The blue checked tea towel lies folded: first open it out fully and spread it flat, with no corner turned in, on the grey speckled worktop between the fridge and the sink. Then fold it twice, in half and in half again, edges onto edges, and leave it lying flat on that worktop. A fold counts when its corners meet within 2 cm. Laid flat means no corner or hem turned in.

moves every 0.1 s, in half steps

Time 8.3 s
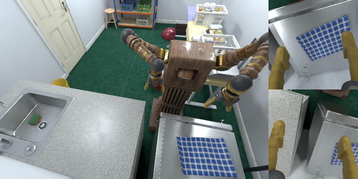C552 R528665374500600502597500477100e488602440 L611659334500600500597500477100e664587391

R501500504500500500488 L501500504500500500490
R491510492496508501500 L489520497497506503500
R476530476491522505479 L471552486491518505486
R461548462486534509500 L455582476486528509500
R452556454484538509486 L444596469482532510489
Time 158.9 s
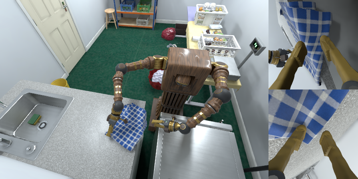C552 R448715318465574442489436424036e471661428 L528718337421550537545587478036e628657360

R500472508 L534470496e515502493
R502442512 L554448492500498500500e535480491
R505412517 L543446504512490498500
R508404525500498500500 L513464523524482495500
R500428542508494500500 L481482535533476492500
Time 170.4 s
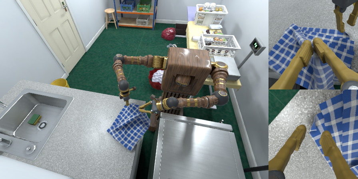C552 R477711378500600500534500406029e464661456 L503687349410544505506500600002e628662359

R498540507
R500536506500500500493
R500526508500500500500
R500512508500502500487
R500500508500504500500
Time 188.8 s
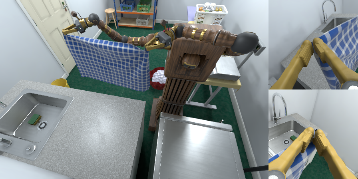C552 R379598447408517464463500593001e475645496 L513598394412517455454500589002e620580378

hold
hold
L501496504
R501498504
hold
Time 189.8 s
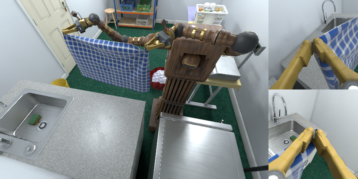C552 R379598447408517464463500593001e475645496 L513598395412517455454500589002e620579378

hold
hold
hold
hold
hold
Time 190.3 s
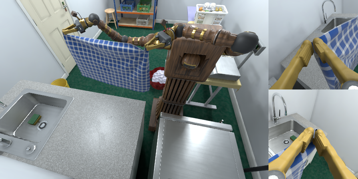C552 R379598447408517464464500593001e475645496 L513598395412517455455500589002e620579378

hold
hold
hold
hold
hold
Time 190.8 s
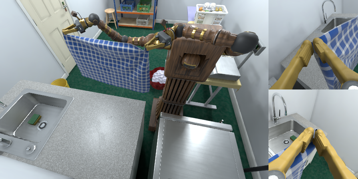C552 R379598447408517464463500593001e475645496 L513598395412517455455500589002e620579378

hold
hold
hold
hold
hold
hold
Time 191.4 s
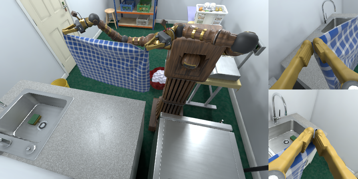C552 R379598447408517464463500593001e475645496 L513598395412517455455500589002e620579378

hold
hold
hold
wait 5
R476498428499496504500e476452476 L480498414499496502500
R450500346498494507500 L459498324497492505500
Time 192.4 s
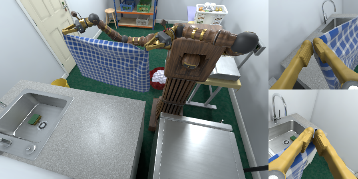C552 R378598445408517464463501593001e474643495 L512597392412516455454500589002e620580377

R432504259497490509500 L443504246498492507500
R431512214497488511500 L440512217497494509500
R439516221499488509500 L449520238496494507500
R453518257498490507500 L460524280495494504500
R469530325499492502500 L476536346
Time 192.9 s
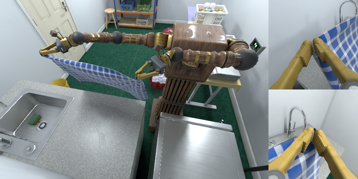C552 R365601396410512457457500590001e464620471 L500600344414512451450499587002e622594367

R485554391500494500500 L487558404499496498500
R496612453505498490500 L500616458505500490500
R506680505510502478500 L507682504513502479500
R512714545514506471500 L515716548516506472500
R516712572515508468500 L520714578517510468500
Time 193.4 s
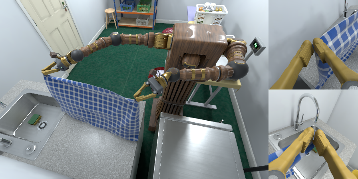C552 R362627379412521457456500590001e463619462 L498627330415521452450500587002e620608363

R517660568513508473500 L519662576515512473500
R515590548 L516594552
R510534524503502491500
hold
hold
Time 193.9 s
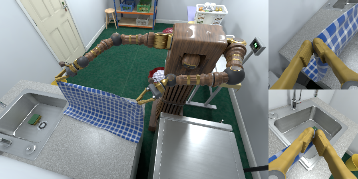C552 R363648388414534462459500591001e464623468 L500647339416534458455499589002e621614362

R504498505 L502500506499500498500
R504498505
L504500507
hold
hold
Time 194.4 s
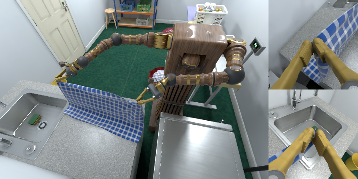C552 R363648388414534462459500591001e464623468 L500647339416534458455500589002e621614362

hold
hold
hold
hold
hold
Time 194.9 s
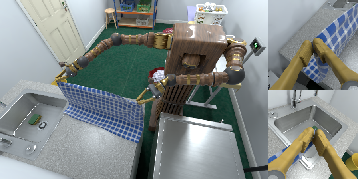C552 R363648388414534462459500591001e464623468 L500647339416534458455500589002e621614362

hold
hold
hold
hold
hold
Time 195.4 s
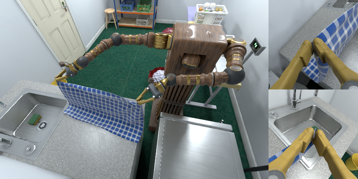C552 R363648388414534462459500591001e464623468 L500647339416534458455500589002e621614362

R505492503 L503496503
R506464492499498504500 L505468494497498505500
R511432480497498509500 L507436483494496508500
R512408471496496514500 L511412474493494512500
R513398467494496514500 L512402471493494512500
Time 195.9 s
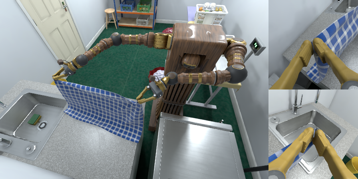C552 R364641385413531461458500591001e463622467 L500641337416531456454500589002e622611362

R513396467494496514500 L512398471492494515500
R513396469494498514500 L511398476492494515500
R519392481494498514500 L517394488492494515500
R526390496494500514500 L528392502491496513500
R531386507492500515500 L533388513491496513500e526456503
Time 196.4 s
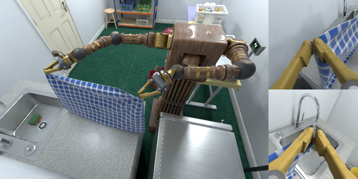C552 R367618378412519457456499590001e463618465 L503617331415519451450500586002e626603362

R535390519494500514500 L537392524493498512500e526458503
R542420541495500510500 L542422548
R546454569 L548456573497502505500
R551480591499502502500 L552480595
R552490601e508538552 L553490605498504501500
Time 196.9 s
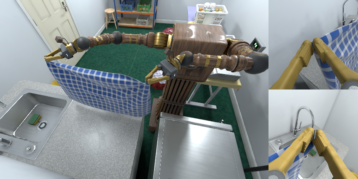C552 R376603387410512457457499590001e464624474 L512602341414512450450500586002e635594361

R554494601500502500500e512534553 L554494607
R554494601 L555496604499504498500
R554494601500502500500 L553496605
R552494601 L554494607502504499500
R552494601499502498500 L552494608502504499500
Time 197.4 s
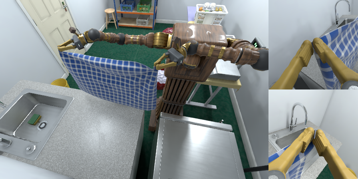C552 R387601407410512458458499591001e470636489 L524601363413512452452500588002e640589362

R552496601499502498500 L554494607500504500500
R551494599 L554496607
R550494595500502500500 L552494601500504500500
R536496569 L536496575
R518498538
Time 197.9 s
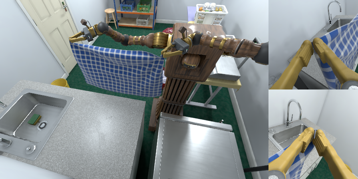C552 R398600427409512460459499591001e477645500 L534600383411512455455500589002e640583365

hold
hold
hold
L502498508
hold
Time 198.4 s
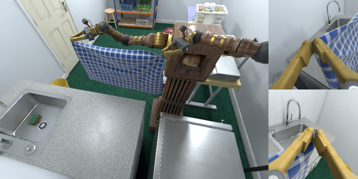C552 R398600428409512460459499591001e478646501 L535600384411512455455500589002e640583365

hold
R499500504
hold
hold
hold
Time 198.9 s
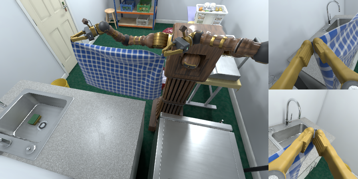C552 R398600428409512460459499591001e478646501 L535600385411512455455500589002e640583365

hold
hold
hold
hold
hold
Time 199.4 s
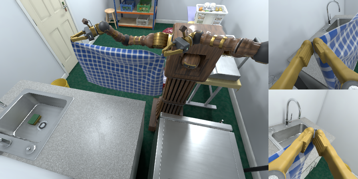C552 R398600428409512460459499591001e478646501 L535600384411512455455500589002e640583365

hold
hold
hold
hold
hold
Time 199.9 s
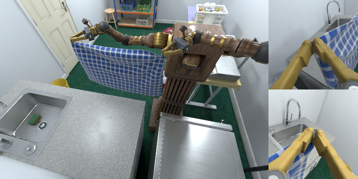C552 R398600428409512460459499591001e478646501 L535600384411512455455500589002e640583365

hold
hold
hold
hold
hold
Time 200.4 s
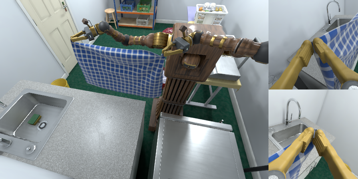C552 R398600428409512460459499591001e478646501 L535600384411512455455500589002e640583365

hold
hold
hold
hold
hold
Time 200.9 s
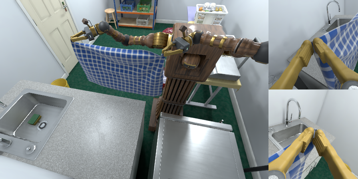C552 R398600428409512460459499591001e478646501 L535600384411512455455500589002e640583365

hold
hold
hold
hold
hold
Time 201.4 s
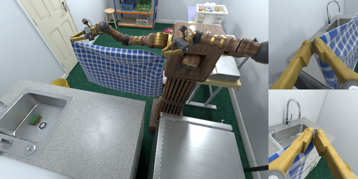C552 R398600428409512460459499591001e478646501 L535600384411512455455500589002e640583365

hold
hold
hold
hold
R496498489 L496498489
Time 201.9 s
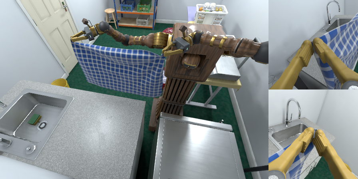C552 R398600428409512460459499591001e478646501 L535600384411512455455500589002e640583365

R477498411498496501500 L477498411498494501500
R454498317496492501500 L455498319499488502500
R438500237497490503500 L439500240497484503500
R432500199497488505500 L436502202497484503500
R444498229499486504500 L448502229495486504500
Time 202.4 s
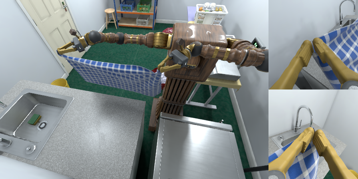C552 R388601390411511455455501589001e466628481 L525600348415511449448500586002e644592359

R458496289497488505500 L464498287495488504500
R469494338497488505500 L473498339497488503500
R474496360497490503500 L476496361497490503500
R475498365499490502500 L476502367499490502500
R485500398501492502500 L484504400
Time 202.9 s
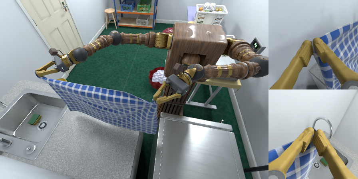C552 R380601354415508449449500586001e465609448 L517600312419509443442500582002e637598359

R498502444 L494508445
R505536488499498498500e518514428 L502538485499498498500
R507586508502500493500e506538452 L504588505502498493500
R506680521510502484500 L505680517510502484500
R509762531516506476500 L507762529518506478500
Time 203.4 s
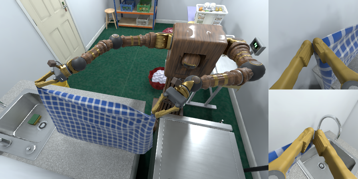C552 R378609344416510446446501584001e466612441 L516609302420510441440501580002e634606358

R511732534514506479500 L509734531516506478500
R509640531 L507642529
L506554519
R508512512
R506502506501500498500
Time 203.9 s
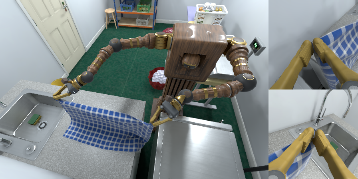C552 R379643348416522450449500586001e465620444 L517643306420523444443501582002e635621355

hold
hold
hold
hold
hold
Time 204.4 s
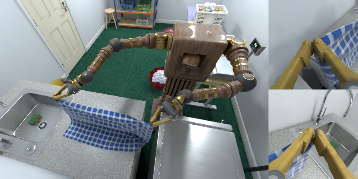C552 R379644347417523450449500586001e465620444 L517643306420523444443501582002e635621355

R505498503 L503502503
hold
hold
R504498505
hold
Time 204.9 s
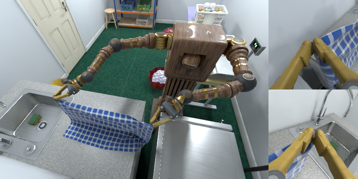C552 R379643347416523450449500586001e465620444 L517643305420523444443501582002e635621355

hold
hold
hold
hold
hold
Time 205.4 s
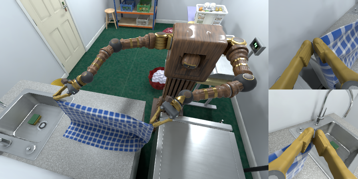C552 R379643347417523450449500586001e465620444 L517643305420523444443501582002e635621355

hold
hold
hold
hold
hold
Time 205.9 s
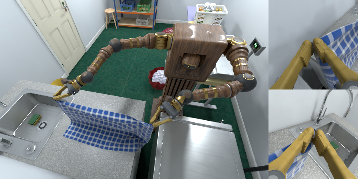C552 R379643347417523450449500586001e465620444 L517643305420523444443501582002e635621355

hold
hold
hold
hold
hold
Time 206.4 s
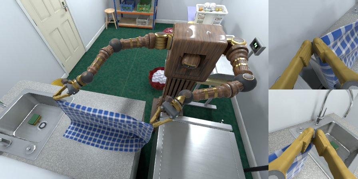C552 R379643347417523450449500586001e465620444 L517643305420523444443501582002e635621355

hold
hold
hold
hold
hold
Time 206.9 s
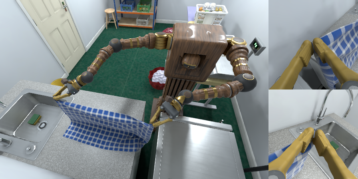C552 R379643347417523450449500586001e465620444 L517643305420523444443501582002e635621355

hold
hold
hold
hold
hold
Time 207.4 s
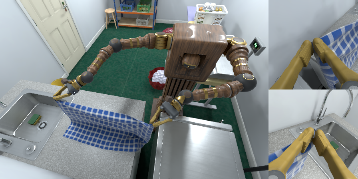C552 R379643347417523450449500586001e465620444 L517643305420523444443501582002e635621355

hold
R510532539501500491500 L508532533503506497500
R515566571505500484500 L512566561504512493500
R519590597508500477500 L517592583507518489500
R521598602508498477500 L517598591507520489500
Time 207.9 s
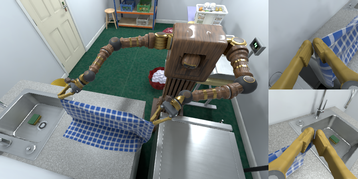C552 R381650353418528450449502586001e463621452 L518650311419525448446501584002e638625354

R522602604507498475500 L517602591509520487500
R521604602507498475500 L517602589507520488500
R520600599504498472500 L517596589507520488500
R518592593501496470500 L516590587507520488500
R518588586498496471500 L518588586506520486500
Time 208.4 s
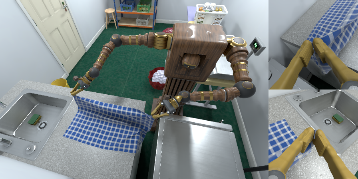C552 R385673375426546451449509585001e464625469 L521672330414535462460500592002e643634354

R517586583496496472500 L518586585504520486500
R517586583496496472500 L518586585504520486500
R517586583497496470500 L518586585504522486500
R517586583497496470500 L518588586504522486500
R518586585496498468500 L519586588504522486500e488524508
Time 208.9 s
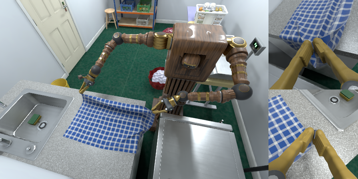C552 R388691392439559447449522583001e466628479 L525690347414545477474500597002e644641355

R517576576498498471500 L516578581505518488500e481518508
R514562565497500476500 L515564569503516489500e483516507
R512552553498500480500 L512554559501514491500e483514507
R511546549499500482500 L512550553501512491500
R510536547497500484500 L510544547500510494500
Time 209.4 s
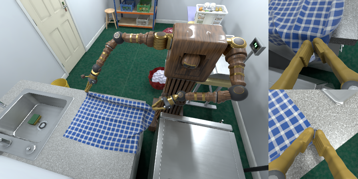C552 R390706405450568446454532583001e466628482 L527704361415551487485500599002e642645356

R510524539496500487500e497518484 L507532537501508496500
R509516531496498489500e500526485 L507524529501506496500
R511514522499498490500e500534487 L505518524501506498500
R512514517499498490500e499532484 L505516522501506498500
R514514519500500492500e500528485 L505516522499506498500
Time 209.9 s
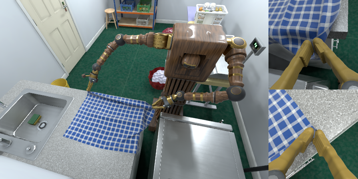C552 R391711410456571444456537582001e469636486 L528710367416553492490499600002e641648357

R515518523499500490500e502536487 L505518524499506498500
R513524529498500488500e517576495 L507524531499508496500
R516536537499502484500e526602490 L509532541501510496500
R516534531500502485500e521586481 L507530537501508496500
R516524518
